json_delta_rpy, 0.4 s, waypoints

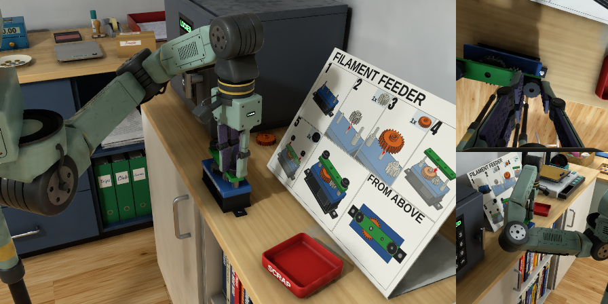R 584 -41 961, 0 0 -100, 30 -95 0, 24. Base. Camera 343 -724 1405, 27 82 -50, 95 -31 0

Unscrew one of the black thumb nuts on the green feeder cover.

{"arm": {"rotation": {"roll": 0.0, "pitch": 0.0, "yaw": 14.4}, "grip": 0.00}}
